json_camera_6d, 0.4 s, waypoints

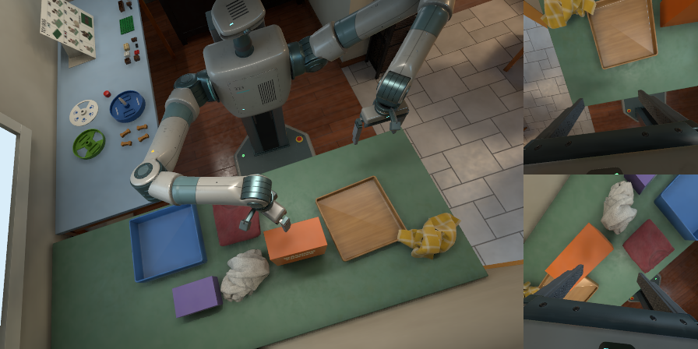R 28 136 959, 16 37 92, -77 -54 35, 128. L 400 -141 1025, 16 37 91, -96 28 5, 128. Base. Camera 1244, -16 -37 -91
{"right": {"position": [0.028, 0.136, 0.959], "rotation": [-0.621, 0.759, -0.199, -0.768, -0.538, 0.347], "gripper": 0.128}, "left": {"position": [0.400, -0.141, 1.025], "rotation": [0.234, 0.886, -0.401, -0.960, 0.277, 0.052], "gripper": 0.128}, "base": [0.000, 0.000, 0.000]}

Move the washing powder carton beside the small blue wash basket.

{"right": {"position": [0.082, 0.177, 0.928], "rotation": [-0.912, 0.410, -0.010, -0.377, -0.831, 0.410], "gripper": 0.128}, "left": {"position": [0.400, -0.141, 1.025], "rotation": [0.234, 0.886, -0.400, -0.960, 0.276, 0.052], "gripper": 0.128}, "base": [0.000, 0.000, 0.000]}
